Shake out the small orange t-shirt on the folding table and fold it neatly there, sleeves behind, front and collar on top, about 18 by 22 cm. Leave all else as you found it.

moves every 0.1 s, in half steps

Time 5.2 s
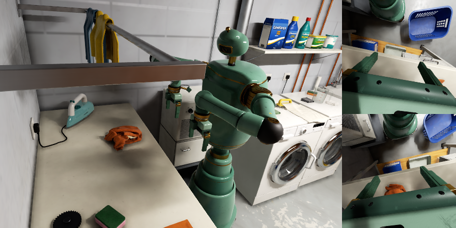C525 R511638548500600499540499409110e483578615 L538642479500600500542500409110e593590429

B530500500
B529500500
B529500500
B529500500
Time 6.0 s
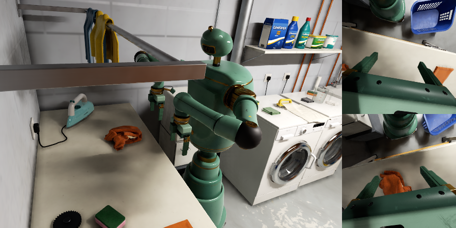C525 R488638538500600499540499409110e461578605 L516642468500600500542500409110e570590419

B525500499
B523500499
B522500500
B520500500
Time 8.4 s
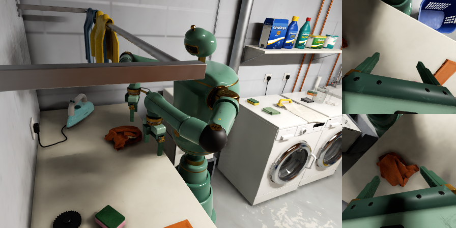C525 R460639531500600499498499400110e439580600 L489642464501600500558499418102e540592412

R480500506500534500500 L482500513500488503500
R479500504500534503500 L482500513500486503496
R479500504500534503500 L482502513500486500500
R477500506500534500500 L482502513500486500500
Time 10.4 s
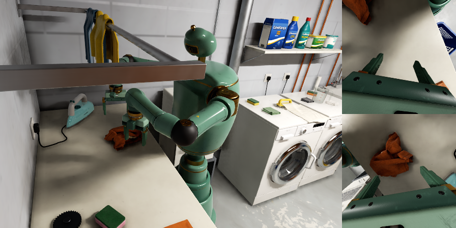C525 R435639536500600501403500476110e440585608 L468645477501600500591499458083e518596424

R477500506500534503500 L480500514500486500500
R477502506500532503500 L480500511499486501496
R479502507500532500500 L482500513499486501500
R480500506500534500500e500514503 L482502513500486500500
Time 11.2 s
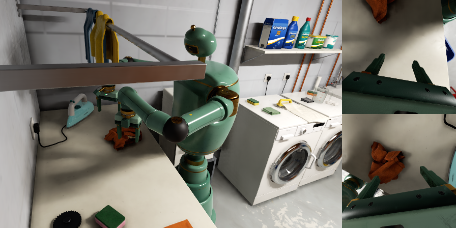C525 R425640538500600501405500531110e440589609 L459645482500600500598500480075e510597431

R480498506500534500500 L482500513499488501500
R479500504501534501500 L482502513499486501496
R480500503501534501500 L482500513500486500500
R483500503499530501500 L484500510500486500500
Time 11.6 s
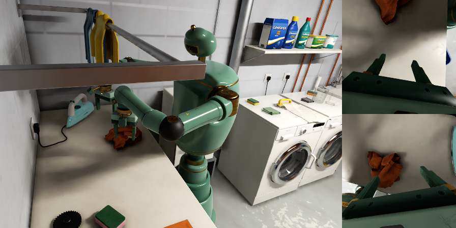C525 R420640539500600502416499554110e440590609 L455646485501600500599499490071e507599435

R489500503499518501500 L490500507
hold
hold
R503498500500500500500
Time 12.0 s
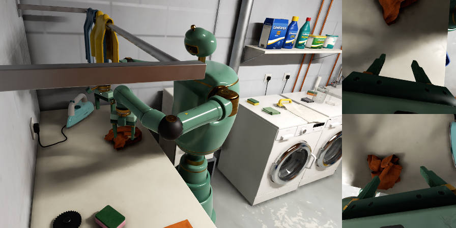C525 R419640539500600501419499558110e440590609 L454646485500600499600500492071e506599436

hold
hold
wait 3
R497498511 L491508517500492500503
R494498523 L481516535500482500500
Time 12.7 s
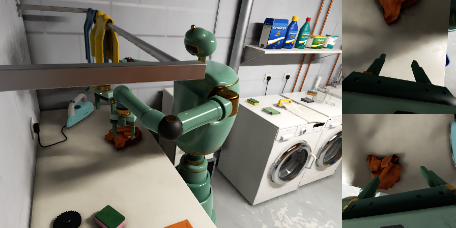C525 R419640540500600501419499558110e440590610 L454646486500600499600500493071e505599438

R491498528 L477520542500480500494
R491498528 L479520541500480500493
R491498525 L481520538501480501500
R491500525 L481520538501480501500
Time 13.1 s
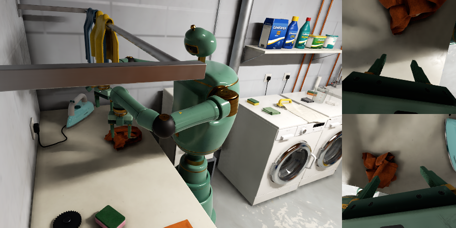C525 R417640546500600501419499558110e441590615 L449651496501600500600499510067e500603446

R491500528 L480518540500480500500
R490500530 L477518539499480501497
R491498528 L477518539499480501500
R493498527 L480518540501480501500
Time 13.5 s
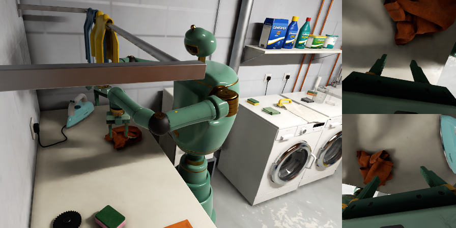C525 R414640552500600501419499558110e442589619 L444656504501600499597499525064e496605455

R493498527 L480518540501480501500
R491498525 L479518538499480501497e486500542
R491498525 L479518538499480501500e487500544
R491498525 L479518538501480501500e487498544
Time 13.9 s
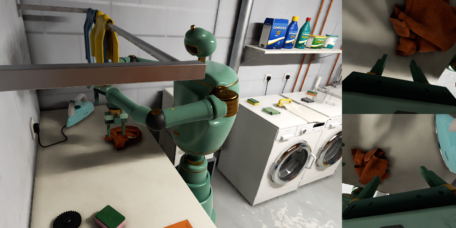C525 R412640558500600501419499558110e444589623 L439660512501600499592499540061e493607465

R491498525 L479520541501480501500
R491500525 L479518538500482503500
R496500516 L487510524501490501500
L496502507500496500503
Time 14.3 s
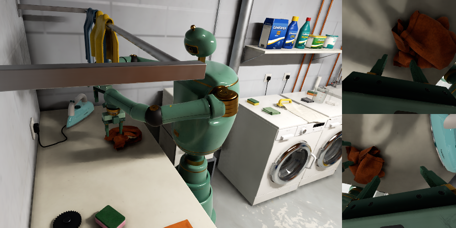C525 R410640563500600501419499558110e445589627 L435664520501600500586499551061e491607475

hold
L501498499501500501496
hold
hold
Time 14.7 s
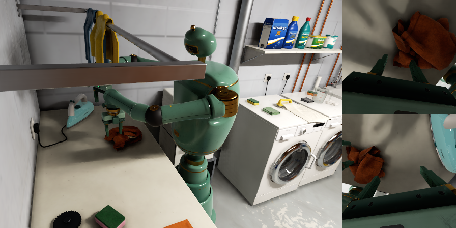C525 R411640563500600501419499558110e445589627 L435664520500600500586499551060e491607474

hold
L504516496
L509532494
L509538494497502500500
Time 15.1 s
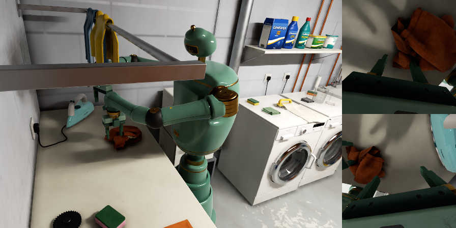C525 R411640563500600501419499558110e445589627 L436667519500600501586499551060e491609474

L509538494
L508540497
L507538496
L506528497
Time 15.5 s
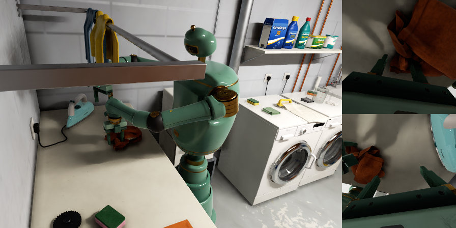C525 R411640563500600501419499558110e445589627 L437677518501600499586500550060e493614474

L503518497
L503516500
L500516500
L500514500
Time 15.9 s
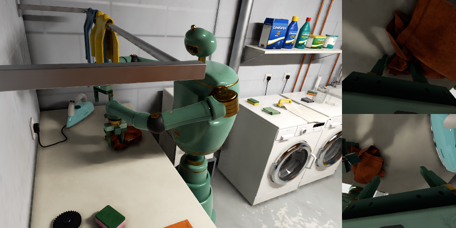C525 R411640563500600501419499558110e445589627 L438678518501600500586499550060e493615474

hold
hold
hold
hold
hold
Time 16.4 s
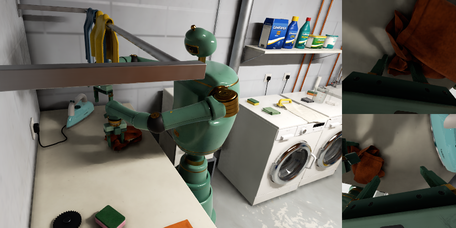C525 R411640563500600501419499558110e445589627 L438679518501600500586499550060e493615474

L501512499497500503493
hold
hold
hold
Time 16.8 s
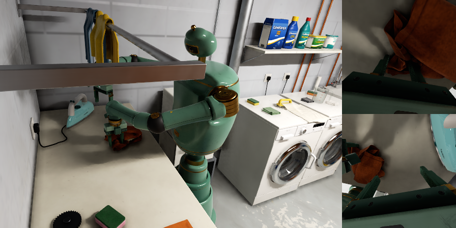C525 R411640563500600501419499558110e445589627 L438679519501600500587499550053e493616474

L497512497497500503492
hold
hold
hold
L499512496497500503490
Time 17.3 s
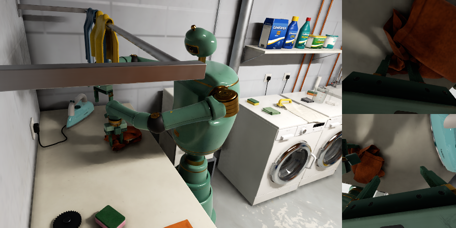C525 R411640563500600501419499558110e445589627 L438679519501600500587499550046e493616474

L499512496497500503490
hold
hold
L497512494499498501493
hold
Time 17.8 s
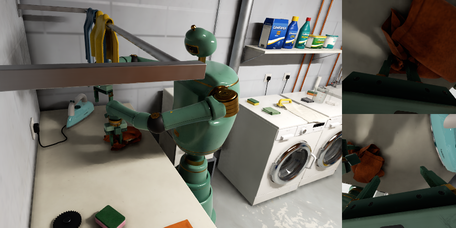C525 R411640563500600501419499558110e445589627 L438679519501600501587499550031e493616474

hold
hold
L499512496497500503492
hold
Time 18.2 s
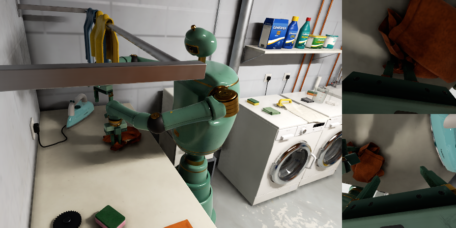C525 R411640563500600501419499558110e445589627 L438678519501600501587499550024e493616474

hold
hold
L499512496496500501490
L499512496496500501490
hold
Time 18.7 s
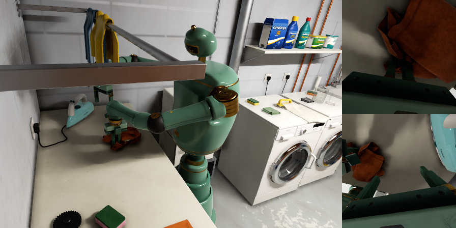C525 R411640563500600501419499558110e445589627 L438678519501600500587500550016e493615474

hold
L499512496499500501492
hold
L497512497500500500495
